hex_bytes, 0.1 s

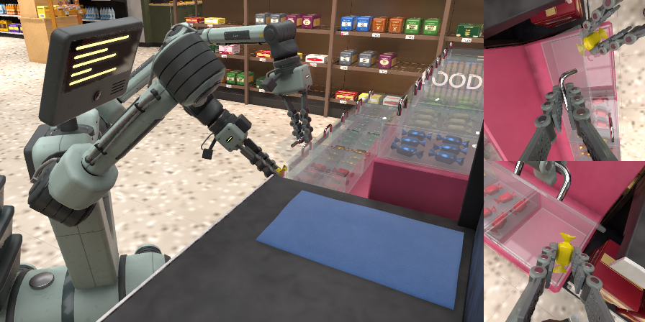R 71 426 881, 71 70 -9, -12 0 -99, 23. L 146 345 911, 25 96 -15, -82 29 50, 7. Camera 1350, 0 41 91, 100 1 0

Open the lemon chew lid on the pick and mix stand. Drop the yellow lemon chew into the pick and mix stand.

80B7C0886800800800EA5800800800800800800FFF
